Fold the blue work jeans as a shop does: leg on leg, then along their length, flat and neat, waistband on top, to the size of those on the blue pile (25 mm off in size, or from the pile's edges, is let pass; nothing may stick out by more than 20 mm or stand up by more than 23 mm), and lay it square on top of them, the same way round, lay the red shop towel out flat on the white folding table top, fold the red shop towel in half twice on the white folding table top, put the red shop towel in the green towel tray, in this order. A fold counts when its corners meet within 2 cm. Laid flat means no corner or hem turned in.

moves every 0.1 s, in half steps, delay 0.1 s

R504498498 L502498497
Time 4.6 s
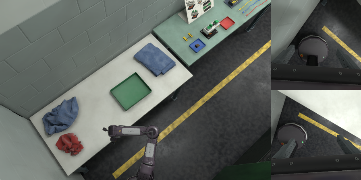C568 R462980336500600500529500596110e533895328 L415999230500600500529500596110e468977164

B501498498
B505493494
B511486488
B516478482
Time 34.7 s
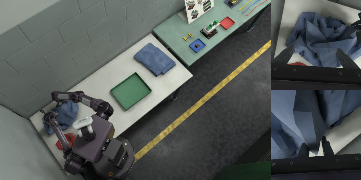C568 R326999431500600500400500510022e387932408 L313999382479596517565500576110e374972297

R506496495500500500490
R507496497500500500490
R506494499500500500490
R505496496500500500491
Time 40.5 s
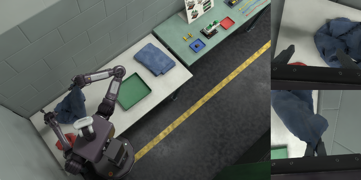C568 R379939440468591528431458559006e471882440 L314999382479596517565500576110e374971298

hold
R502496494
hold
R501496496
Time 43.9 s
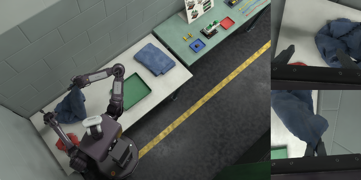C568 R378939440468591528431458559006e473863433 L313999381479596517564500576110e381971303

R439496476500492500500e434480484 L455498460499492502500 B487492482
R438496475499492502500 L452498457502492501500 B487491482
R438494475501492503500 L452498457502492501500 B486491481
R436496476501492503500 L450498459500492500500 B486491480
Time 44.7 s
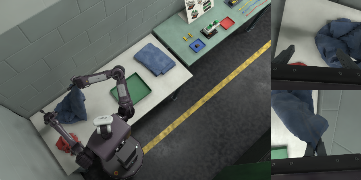C568 R378939440469591528431458559006e473857424 L313999381479596517564500577110e389970309

R438496475501492503500 L453498459500492500500 B487491481
R441496477502492501500 L455498462499492502500 B487491482
R443496481500492500500 L456498465499494502500 B487492482
R444496479499494502500e444508476 L457498464500494500500 B487492482
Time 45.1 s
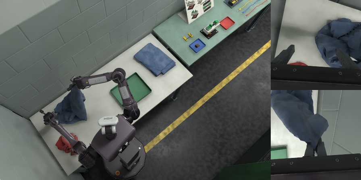C568 R378939440469591528431458558006e474859419 L313999381479596517564501577110e391968311

R445494477499494502500 L460498463502492501500 B488493483
R449494480501494503500 L463498465502494501500 B489493485
R453496480501494503500 L464496468500494500500 B490493486
R455496484500494500500 L466496472500494500500 B490493486
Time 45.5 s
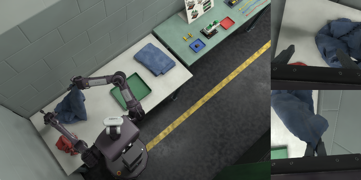C568 R378939439468591528431458559006e475860413 L313999381479596518564500576110e394967313

R460498487500496500500 L471498475500494500500 B491494487
R466496486499496502500 L472498476 B492495488
R468496486499496502500 L474498478499496502500 B493496489
R472496488502496501500 L480498479499496502500 B493496491
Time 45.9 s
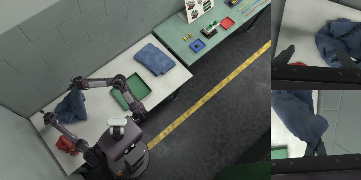C568 R378939440468591527431458559006e475863410 L313999381479596518565500576110e395966315

R478496490 L484498482500496500500 B494496493
R484496492499498502500 L487498487 B495497494
R489496495 L492496490500498500500 B497498494
R492496497499498502500 L493496493 B498498496
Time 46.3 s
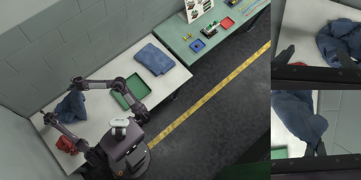C568 R378939439468591528431458559006e475865406 L313999381479596517564500576110e396965316

R497496498 B498499498
L501498498
R505496496
hold
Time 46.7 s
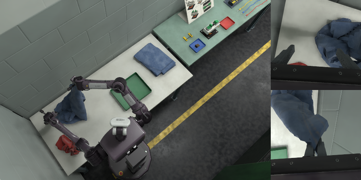C568 R378939440468591527431458559006e475865405 L313999381479596517565500576110e396964316

hold
hold
R506496499
hold
L504496498
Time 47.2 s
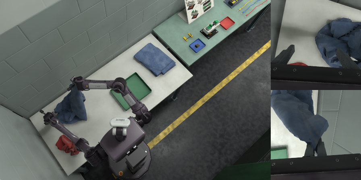C568 R378939439468591527431458559006e475865405 L313999381479596517564500576110e396965316

hold
hold
hold
hold
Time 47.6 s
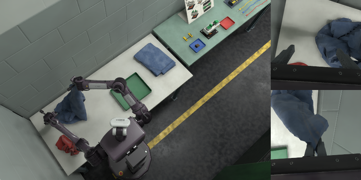C568 R378939439468591527431458559006e475865405 L313999381479596517564500576110e396965316

hold
hold
R510468492490504510500
R512438486483510522500
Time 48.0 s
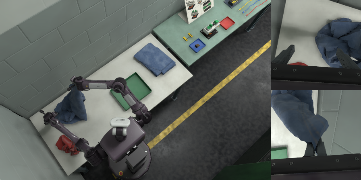C568 R378939439468591527431458559006e475865405 L313999381479596517564500576110e396965316

R516424487479512527500
R519426486478510526500
R518424488479510524500
R513424487479512524500
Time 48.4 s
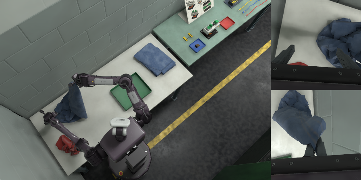C568 R380922436452586516445456571006e491861414 L313999381479596517564500576110e396965316

R510426485479512524500e542498516
R511426488479510524500
R512424489479510524500
R515424488478510526500
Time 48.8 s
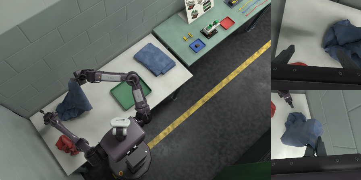C568 R382906434438578508460459582006e502861418 L313999381479596517564500576110e396965316

R516426487478510526500
R518426488479510524500e537508513
R518426488479510524500
R517426485479510524500
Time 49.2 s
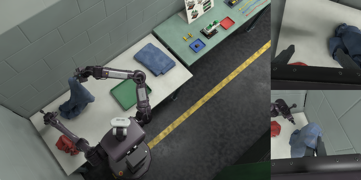C568 R384893432427568502472466590006e510863420 L313999381479596517564500576110e396965316

R517426485479510524500
R516426484478512526500
R515424488478512526500e526512508
R516424491480510525500
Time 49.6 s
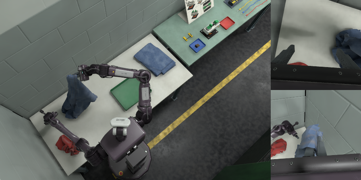C568 R388875429414551499487479597006e520866423 L313999381479596517564500576110e396965316

R516420491480510525500
R514422490479510524500
R514420490478510526500
R516428491480510525500e514506505
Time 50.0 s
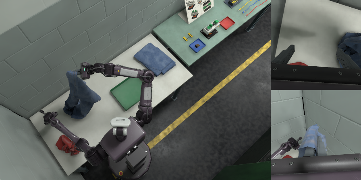C568 R390860428407537500496491600006e523868424 L313999381479596517564500576110e396965316

R512456493487506515500
R508482496
hold
hold
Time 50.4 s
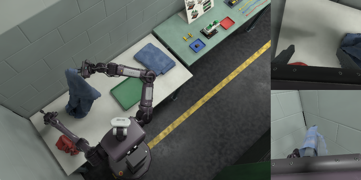C568 R392851427404526501501501600006e526869425 L313999381479596517564500576110e396964316

hold
hold
R505496496
R507498497
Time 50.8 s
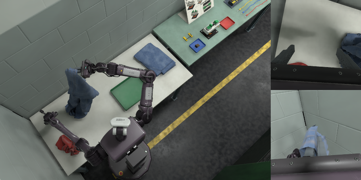C568 R392851427404526501501500600006e526869425 L313999381479596517564500576110e396964316

hold
R504496498
hold
hold
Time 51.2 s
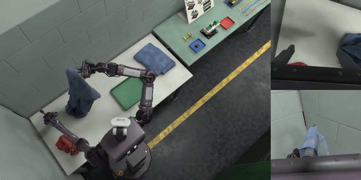C568 R392851427404526501501500600006e526869425 L313999381479596517564500576110e396964316

hold
hold
hold
hold
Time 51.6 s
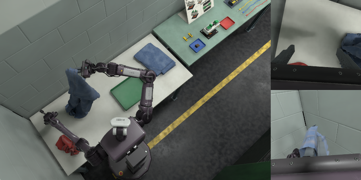C568 R392851427404526501501500600006e526869425 L313999381479596517564500576110e396964316

hold
hold
hold
hold
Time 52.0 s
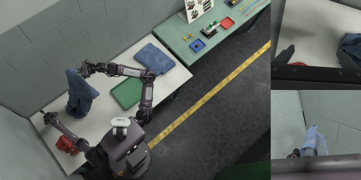C568 R392851427404526501501500600006e526869425 L313999381479596517564500576110e396964316

hold
hold
hold
hold
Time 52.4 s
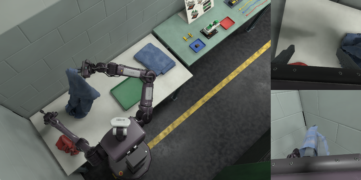C568 R392851427404526501501500600006e526869425 L313999381479596517564500576110e396964316

hold
hold
B495500500
B488499500
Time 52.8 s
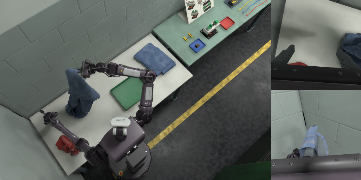C568 R392851427404526501501500600006e526869425 L313999381479596517564500576110e396964316

B479498500
B470497500
B462497499
B455497499
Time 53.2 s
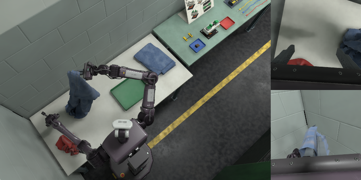C568 R397852422404527501501501600006e533869419 L318999375479596517564500576110e403965309

B449496500
B444495500
B440495499
B436495499
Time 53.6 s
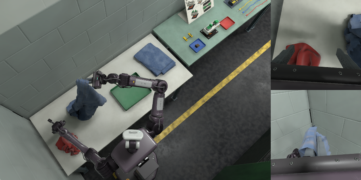C568 R414851405404526501501500600006e549869403 L335999359479596517565500576110e418965294

B434495500
B433495500
B432495499
B433495499
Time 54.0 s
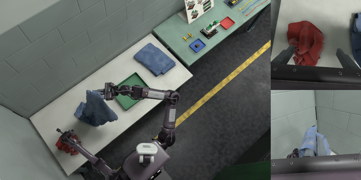C568 R435851384404526501501500600006e569869381 L356999338479596517565500576110e439964273

B436495499
B439495499
B444495500
B449496500
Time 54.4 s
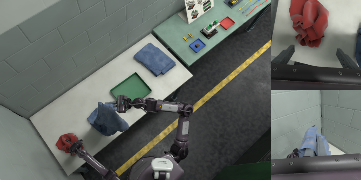C568 R456851363404526502502500600006e590869361 L376999318479596517565500576110e459964252

B455497499
B462497499
B470497500
B478498500
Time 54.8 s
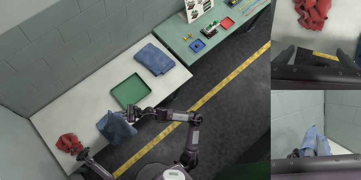C568 R471851349404526502502500600006e604869346 L391999303479596518565500576110e473964238

B486499500
hold
hold
hold
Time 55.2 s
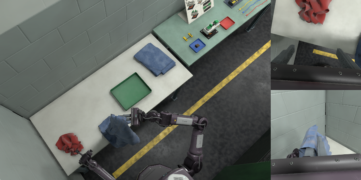C568 R475851344404526502502500600006e609869341 L396999298479596517565500576110e478964233

hold
hold
hold
hold
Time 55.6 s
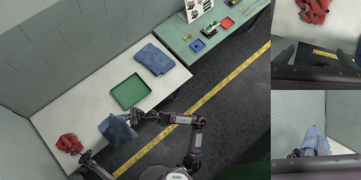C568 R474851345404527502502500600006e609869341 L395999299479596517565500576110e478964233

hold
hold
hold
hold
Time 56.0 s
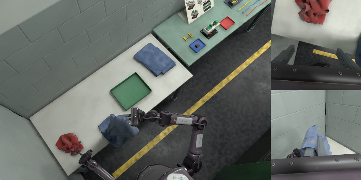C568 R475851344404526502502500600006e609869341 L395999299479596517565500576110e478964233

hold
hold
hold
hold
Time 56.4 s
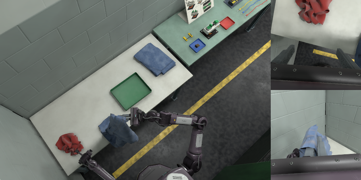C568 R475851344404526502502500600006e609869341 L395999299479596517565500576110e478964233

hold
hold
hold
hold
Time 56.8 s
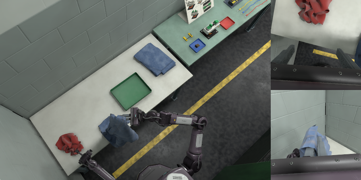C568 R475851345404526502502500600006e609869341 L395999299479596517565500576110e478964233

R517512482500498500500
R529530471499496497500
R534536468499496497500
R534532468499496497500
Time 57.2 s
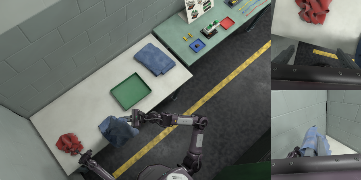C568 R477855342404528500500500600006e612871342 L395999299479596517565500576110e478964233

R534534468498494496500
R532534466498494496500
R533536469499494497500
R533534469499494497500e528514497
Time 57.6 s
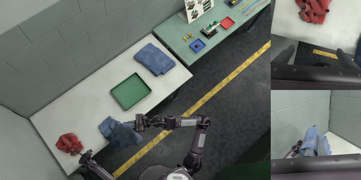C568 R484863335405531497497500600006e618875342 L395999299479596517565500576110e478964233

R534532468501496496500
R532526466501496496500
R520514477
R506502492
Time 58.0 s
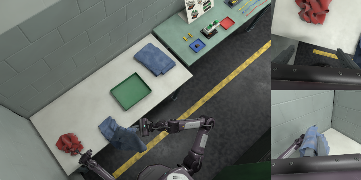C568 R491871329406534494493500600006e625878342 L395999299479596517565500576110e478964233

hold
hold
hold
hold
